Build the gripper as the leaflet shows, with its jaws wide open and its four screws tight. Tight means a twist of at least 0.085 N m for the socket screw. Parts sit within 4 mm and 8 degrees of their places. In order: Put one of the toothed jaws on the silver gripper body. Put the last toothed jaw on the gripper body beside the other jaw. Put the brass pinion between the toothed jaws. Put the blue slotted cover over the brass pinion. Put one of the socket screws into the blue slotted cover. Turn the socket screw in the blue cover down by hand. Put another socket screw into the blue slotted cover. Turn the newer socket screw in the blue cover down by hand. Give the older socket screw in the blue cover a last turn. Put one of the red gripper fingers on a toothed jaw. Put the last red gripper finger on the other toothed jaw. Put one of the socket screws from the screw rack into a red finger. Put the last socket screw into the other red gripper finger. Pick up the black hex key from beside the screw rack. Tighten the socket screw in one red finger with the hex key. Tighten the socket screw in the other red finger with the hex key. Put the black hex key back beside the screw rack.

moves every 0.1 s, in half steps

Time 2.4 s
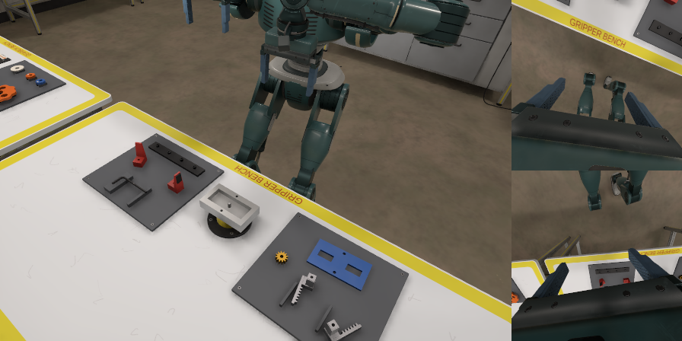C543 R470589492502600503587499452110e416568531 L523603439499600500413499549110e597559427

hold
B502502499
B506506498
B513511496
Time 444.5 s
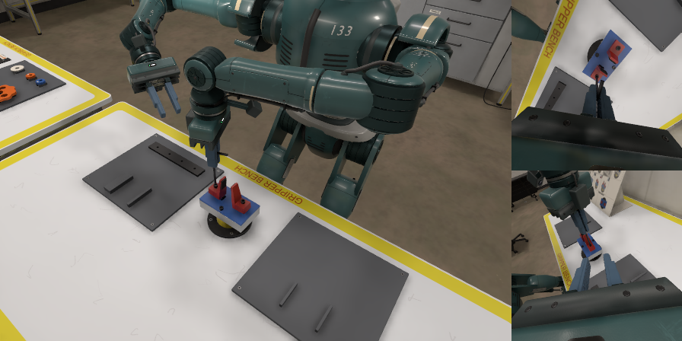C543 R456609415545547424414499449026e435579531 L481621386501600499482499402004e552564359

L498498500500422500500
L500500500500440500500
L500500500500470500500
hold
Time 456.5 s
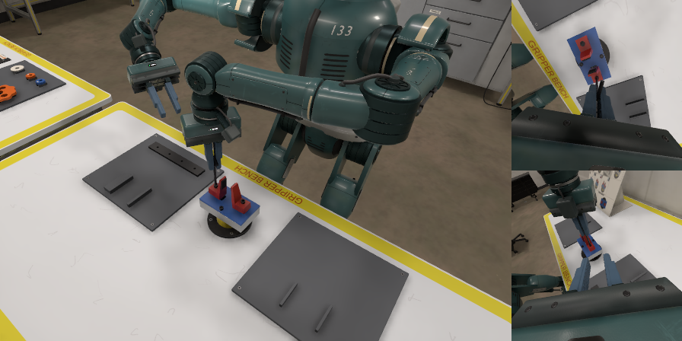C543 R456609415545547424414499449026e435579531 L481623388499600499405499469004e552568358

L500500498502510500500
L500500498502512500500
L500502500500512500500
L500502502498512500500
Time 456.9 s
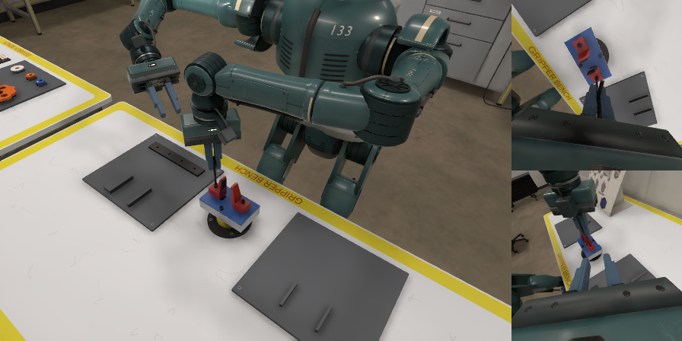C543 R456609415545547424414499449026e435579531 L481623387499600500403499477004e552568358

L500502502498512500500
L500502500500512500500
L500502498502512500500
L500500498502510500500
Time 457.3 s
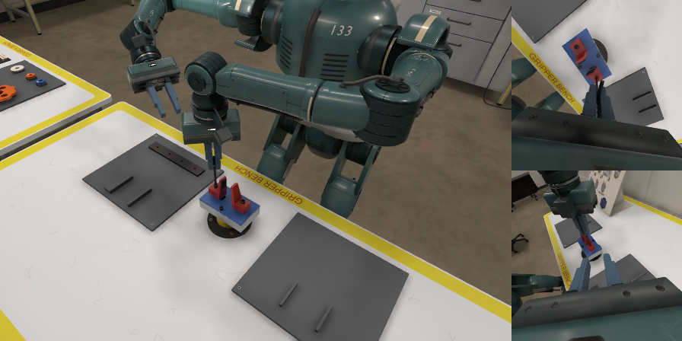C543 R456609415545547424414499449026e435579531 L481623388499600499401499486004e552569358

L500500500500510500500
L500500502498510500500
hold
hold
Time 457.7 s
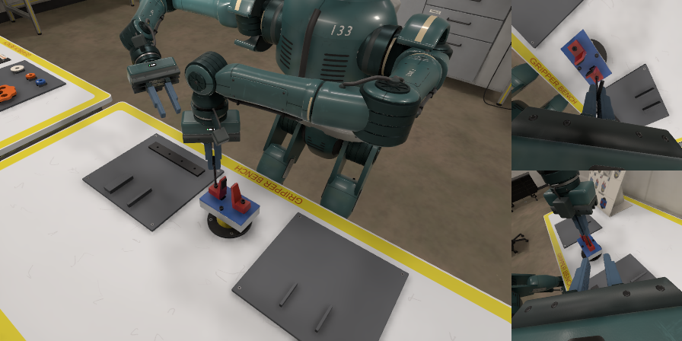C543 R456609415545547424414499449026e435579531 L481623388499600499400499492004e552569358

hold
L500502500
L500504500
L500506500
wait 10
L500508500
hold
L500510500
L502510498502506500500
L502510498502520500500
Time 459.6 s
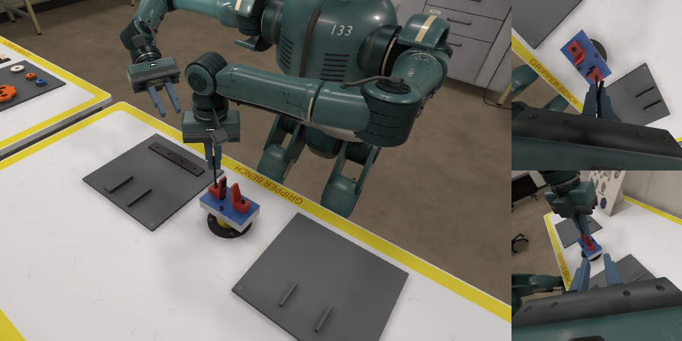C543 R456609415545547424414499449026e435579531 L481623388499600499400499494004e552569358

L500510500500528498500
L500510502498532498500
L500510500500532498500
L502510498502532500500
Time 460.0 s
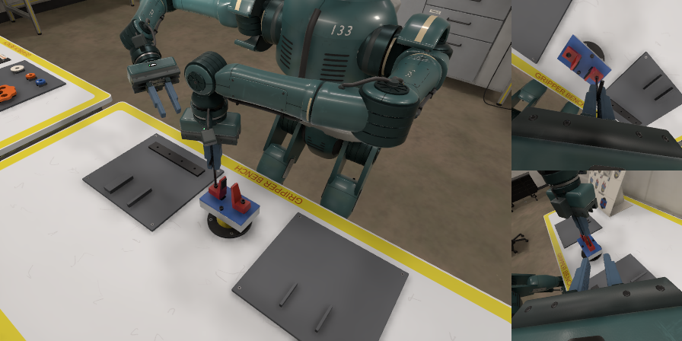C543 R456609415545547424414499449026e435579531 L481624388499600499402499519004e551569358

L502510498502534500500
L502510500500534500500
L500510500500532498500
L500508500500532498500
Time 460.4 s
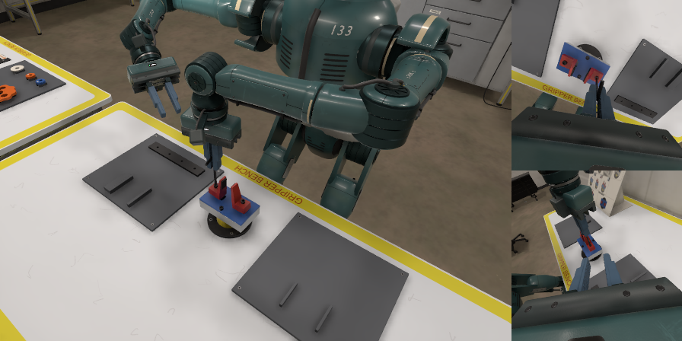C543 R456609415545547424414499449026e435579531 L482624388499600500409499542004e552570358

L502510500500532500500
L502510500500532500500
L500510500500532498500
L500508500500532498500
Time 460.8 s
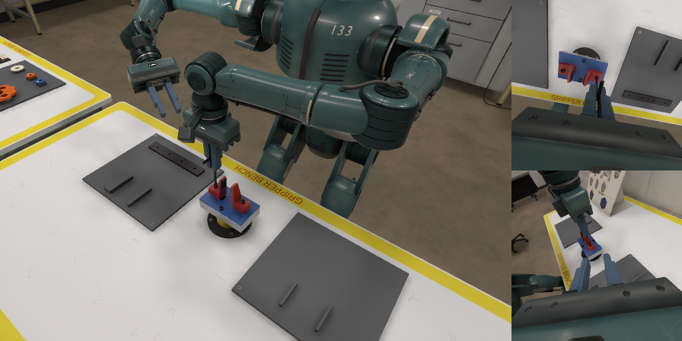C543 R456609415545547424414499449026e435579531 L482624388499600500421499562004e551570358

L502510500500532500500
L502510500500532500500
L502510500500532500500
L500510500500532498500
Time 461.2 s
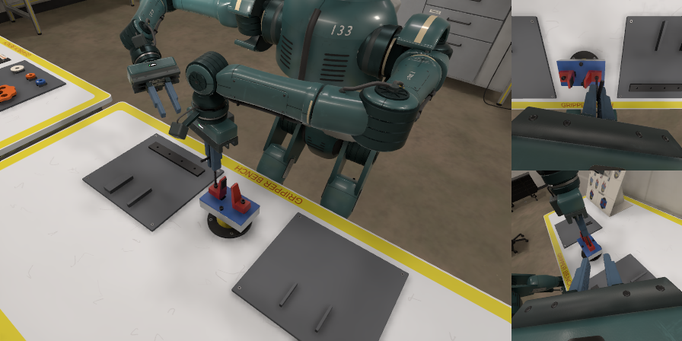C543 R456609415545547424414499449026e435579531 L482624388498600500438499579004e552571358

L500510498502532498500
L500510498502532498500
L502510500500534500500
L502510500500534500500
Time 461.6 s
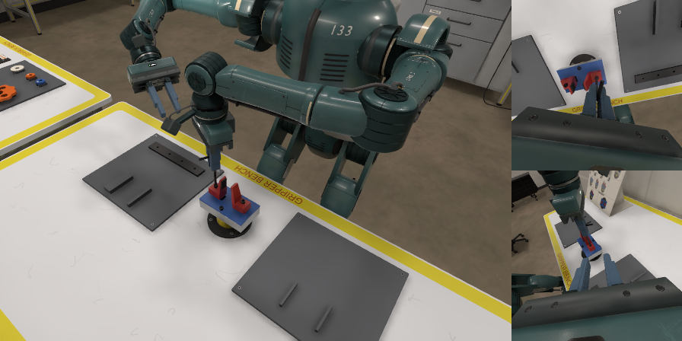C543 R456609415545547424414499449026e435579531 L483624388499600500456499590004e551571358

L502510500500532500500
L500510500500532498500
L500504498500522498500
L500498498500506498500
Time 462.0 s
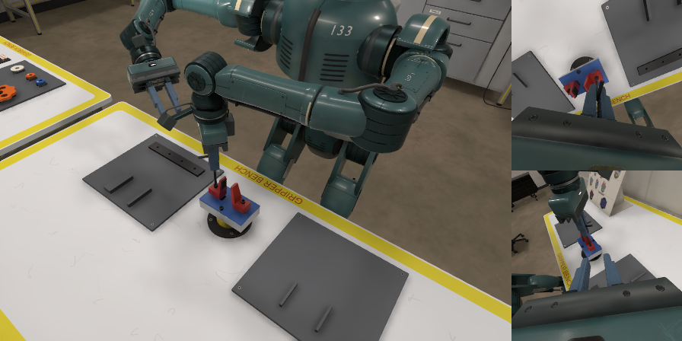C543 R456609415545547424414499449026e435579531 L483624388499600501476499597004e551571358

L500498498500496500500
L500498500500492500500
L500496500500492500500
L500496500
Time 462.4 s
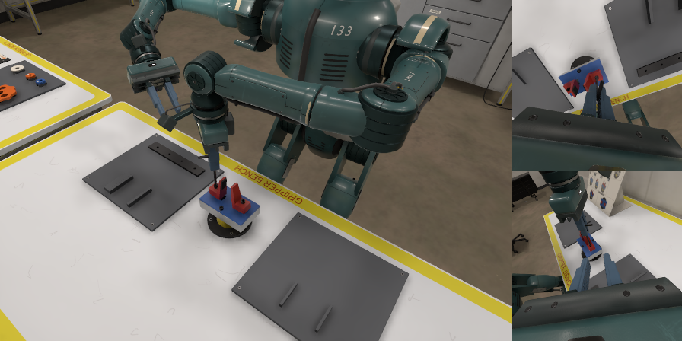C543 R456609415545547424414499449026e435579531 L483623388499600501472499596004e551571358

L500494500
L500494500
L500496500
hold
hold
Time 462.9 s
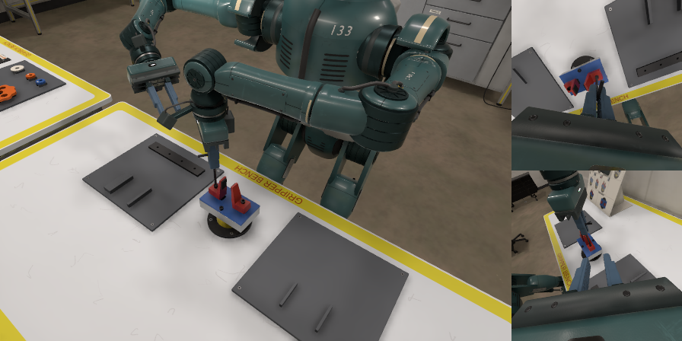C543 R456609415545547424414499449026e435579531 L483622388499600501471499596004e551571358

L500500500500456500500e498536498
L500500500500410500500
L502502500500392500500
L500500500498392500500
